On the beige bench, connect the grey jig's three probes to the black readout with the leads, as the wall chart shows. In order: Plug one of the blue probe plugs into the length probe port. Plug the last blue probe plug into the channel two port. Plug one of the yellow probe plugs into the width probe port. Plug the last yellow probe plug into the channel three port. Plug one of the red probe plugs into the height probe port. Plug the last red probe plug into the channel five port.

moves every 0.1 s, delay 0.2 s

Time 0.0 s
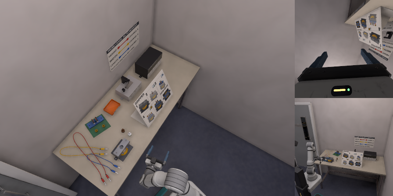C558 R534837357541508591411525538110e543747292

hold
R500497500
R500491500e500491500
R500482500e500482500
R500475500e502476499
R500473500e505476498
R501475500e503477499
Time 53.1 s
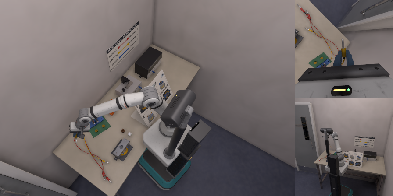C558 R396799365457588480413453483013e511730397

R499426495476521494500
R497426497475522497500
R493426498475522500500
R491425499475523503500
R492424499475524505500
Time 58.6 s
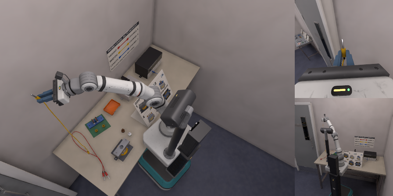C558 R388687363406525477476500597013e515728396

hold
hold
hold
hold
hold
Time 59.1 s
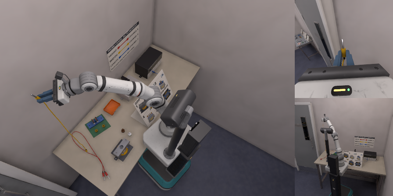C558 R388687363406525477476500597013e515728396

hold
hold
hold
hold
hold
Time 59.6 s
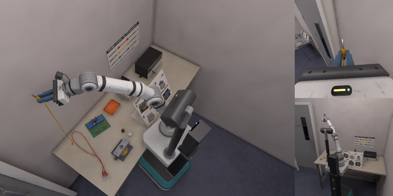C558 R388687363406525477476500597013e515728396

hold
hold
hold
hold
hold
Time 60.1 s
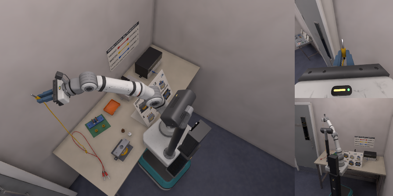C558 R388687363406525477476500597013e515728396

hold
hold
hold
hold
hold
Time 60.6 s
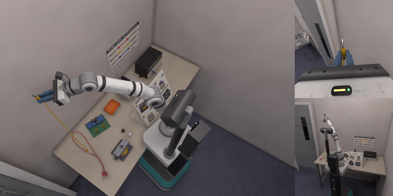C558 R388687363406525477476500597013e515728396

hold
hold
hold
hold
hold
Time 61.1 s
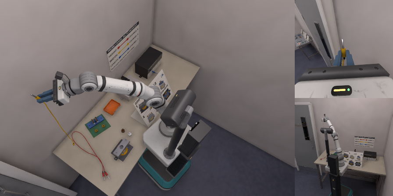C558 R388687363406525477476500597013e515728396

R505500507500501499500
R511501515500503497500
R519501526501505495500
R524501534501506494500
R527502538501507493500
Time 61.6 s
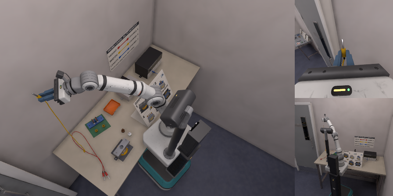C558 R390687366406527479478500598013e517727397

R528502538501507492500
R527502537501508492500
R526502536501508492500
R526501537501508492500
R527500538501507492500
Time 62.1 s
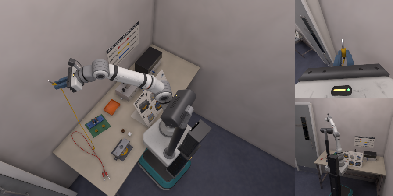C558 R404688386408539491491500600013e530723403

R527501539500507492500
R527502539500508492500
R527502538500508492500
R527501537500508492500
R527503537499508492500
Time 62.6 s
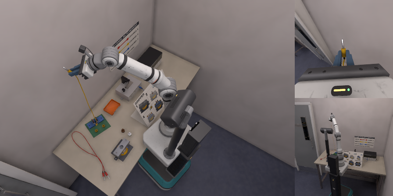C558 R417689406414551503504500600013e536721406

R526508538499508492500
R526514537499508492500
R526520535498509492500
R526532532497510491500
R525543530497511491500
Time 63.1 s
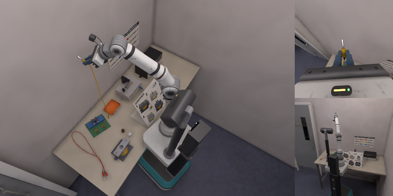C558 R429692424422561512515500599013e541720408

R523551528497510492500
R520553526497510492500
R518554525496510492500
R517555524495510492500
R518555524495510493500
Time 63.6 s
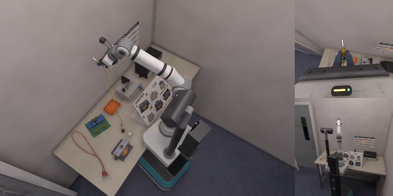C558 R440714439434572521532502595013e555720406

R519554524495510493500
R519553524495510493500
R518554524495510493500
R518553524496510493500
R518553524496510493500
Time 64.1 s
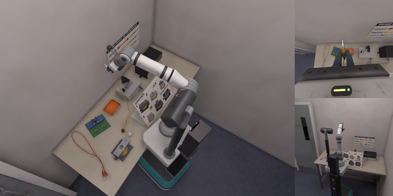C558 R449742452448582525549505587013e562720403

R520554525496510493500
R521557527496510493500
R523560527497511492500
R524563526498512491500
R525565525498512491500
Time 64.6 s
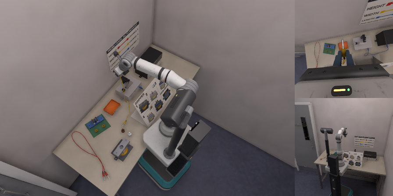C558 R459770465463589526563504577013e561720403

R526564526498512491500
R527563528498512491500
R528562529497512491500
R528562528497513491500
R528561526497513491500
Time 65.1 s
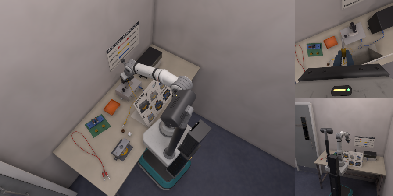C558 R472803479483594528578496562013e552720408

R529561524496513491500
R530562523496513491500
R529563522496512489500
R526563519496511487500
R520562513496507483500
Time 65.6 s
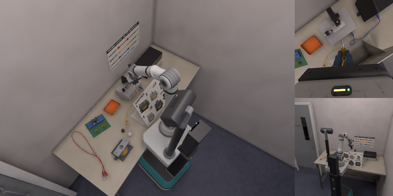C558 R486834492504597523589486544013e537723424

R515561508497503480500
R510557504499494481500
R507553502501485485500
R505545500503475492500
R502537500503469498500
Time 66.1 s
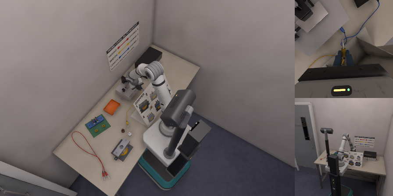C558 R496866498534593517585462538013e516737448

R499529499502469502500
R497523499502474503500
R496518500501480503500
R496513500500486502500
R498507500500493501500
